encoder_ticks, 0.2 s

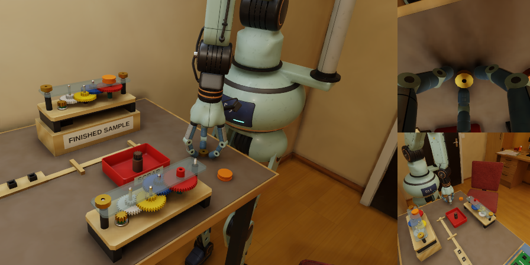R joints -9 35 137 -22 3 -7, 303 51 17, -1 0 -100, 78 62 -1, 34, tips 0 -25 146, 22 13 146, -22 13 147. Torso joints 304. Base. Camera 902 434 452, -73 -49 -48, -60 80 10
1946,2446,3610,1798,2078,1964,34,0,-25,146,22,13,146,-22,13,147,304,0,0,2048

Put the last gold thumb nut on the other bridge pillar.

1945,2446,3611,1779,2077,1984,28,0,-21,146,18,11,146,-17,10,147,305,0,0,2048
